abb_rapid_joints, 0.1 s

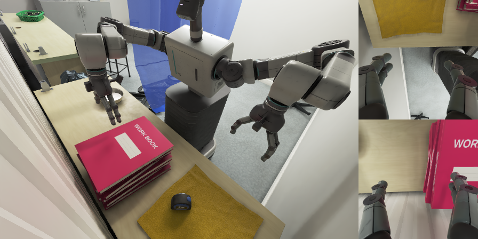R joints 123 7 -89 76 104 -97 -20, 661 44 211, 0 0 -100, 0 100 0, 126, tips 0 -75 146, 12 74 147, -12 74 147. L joints 59 129 -37 113 -58 86 -96, 389 508 244, 4 -3 -100, -7 -100 3, 110, tips 0 64 146, 12 -63 147, -12 -63 147. Torso joints 116. Camera 832 559 633, -57 -48 -67, -71 70 11
T_ROB_R: MoveAbsJ [123.1,7.5,-88.6,76.4,103.7,-96.7,-20.0], vmax, fine, tool0;
T_ROB_R: g_MoveTo 126.1;
T_ROB_R: Set_thumb [0.0,-74.9,145.6];
T_ROB_R: Set_index [11.5,73.6,146.8];
T_ROB_R: Set_middle [-11.5,73.6,146.7];
T_ROB_L: MoveAbsJ [58.9,128.7,-36.9,112.8,-58.0,86.2,-96.5], vmax, fine, tool0;
T_ROB_L: g_MoveTo 110.1;
T_ROB_L: Set_thumb [0.0,64.4,145.8];
T_ROB_L: Set_index [11.5,-62.8,146.9];
T_ROB_L: Set_middle [-11.5,-62.8,146.9];
Set_torso [115.6];

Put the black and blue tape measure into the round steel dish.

T_ROB_R: MoveAbsJ [123.1,7.4,-88.6,76.4,103.7,-96.7,-20.0], vmax, fine, tool0;
T_ROB_L: MoveAbsJ [56.9,121.6,-35.8,110.4,-59.9,82.1,-100.7], vmax, fine, tool0;
T_ROB_L: g_MoveTo 94.2;
T_ROB_L: Set_thumb [0.0,57.4,145.8];
T_ROB_L: Set_index [11.5,-51.8,146.9];
T_ROB_L: Set_middle [-11.5,-51.8,146.9];
